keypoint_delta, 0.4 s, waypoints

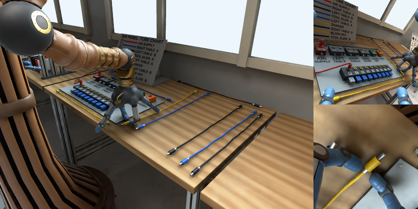R -122 499 840, 1 100 1, -55 0 84, 23, tips 0 -21 163, 143 0 160, 1 21 163, -146 0 157. L -664 260 1171, 98 -2 19, 5 -95 -32, 195, tips 0 110 179, 110 0 179, 0 -109 179, -109 0 179. Camera 505, 0 44 90, 100 0 0

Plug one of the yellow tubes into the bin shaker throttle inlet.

R518499513500500494495500502t500500500i503500497m499500500r500500500 L500500500500500500500500500t500501500i500500500m500500500r499500500
